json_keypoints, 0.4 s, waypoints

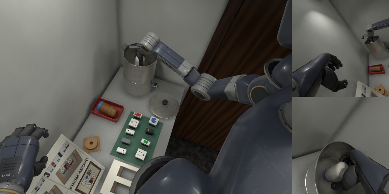R 648 -214 941, -1 -1 -100, 87 -49 0, 73, tips 15 3 124, 21 91 126, 4 91 125, -13 91 122, -28 92 108. L 355 342 1184, 44 -25 -86, -74 43 -51, 43, tips 15 -18 124, 21 -76 125, 4 -76 125, -13 -77 122, -27 -79 110. Base. Camera 100 284 1638, 40 -43 -81, -64 -76 9
{"right": {"points": [648.5, -213.5, 1061.3, 607.1, -191.3, 941.4, 688.1, -237.2, 941.1], "thumb": [14.8, 2.5, 124.3], "index": [21.1, 90.8, 125.6], "middle": [3.7, 90.5, 125.0], "ring": [-12.9, 91.1, 122.0], "little": [-27.8, 91.9, 108.3]}, "left": {"points": [302.3, 372.5, 1287.1, 331.4, 355.8, 1167.7, 378.5, 328.4, 1199.7], "thumb": [14.9, -17.7, 124.4], "index": [20.7, -75.6, 125.3], "middle": [4.3, -76.1, 125.4], "ring": [-12.5, -77.1, 121.5], "little": [-27.2, -79.3, 109.5]}, "base": [0.0, 0.0, 0.000]}

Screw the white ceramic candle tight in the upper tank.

{"right": {"points": [646.7, -211.7, 1062.1, 599.6, -209.6, 942.3, 692.5, -214.8, 941.9], "thumb": [14.9, 2.1, 124.7], "index": [21.0, 91.5, 125.2], "middle": [3.7, 90.3, 125.0], "ring": [-12.9, 91.3, 122.0], "little": [-27.9, 92.6, 108.3]}, "left": {"points": [302.3, 372.5, 1287.1, 331.5, 355.9, 1167.6, 378.6, 328.5, 1199.6], "thumb": [15.0, -17.8, 124.4], "index": [20.7, -75.7, 125.3], "middle": [4.3, -76.3, 125.5], "ring": [-12.5, -76.9, 121.5], "little": [-27.2, -79.1, 109.6]}}
